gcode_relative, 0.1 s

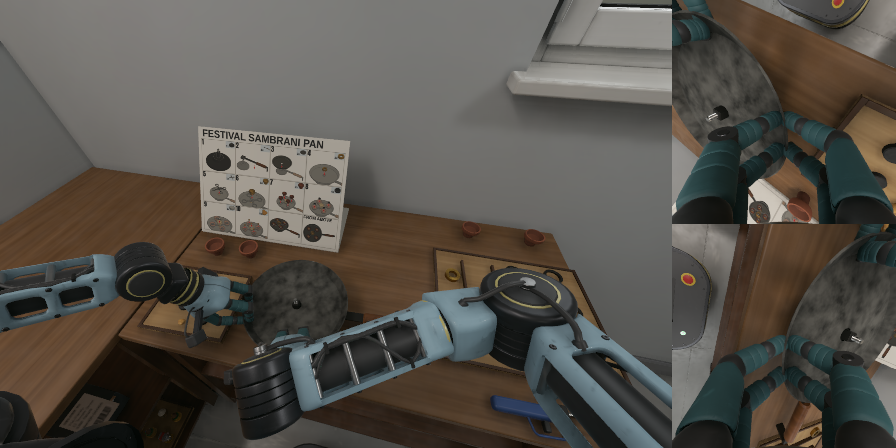R 292 124 67, 46 8 -89, 82 34 46, 0, tips 19 -2 129, 19 10 129, -19 9 130, -19 -3 129. L 351 261 67, 25 -39 -89, -31 83 -45, 0, tips 19 4 129, 19 -9 130, -19 -7 130, -19 6 130. Base. Head 12 45. Camera 133 20 589, 69 15 -71, 21 -98 0

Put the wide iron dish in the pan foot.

T1 G91 G1 X-0.9 Y-0.3 Z-0.8
T2 G91 G1 X0.0 Y0.0 Z-0.8 A0.0 B0.0 C0.0 S0.5
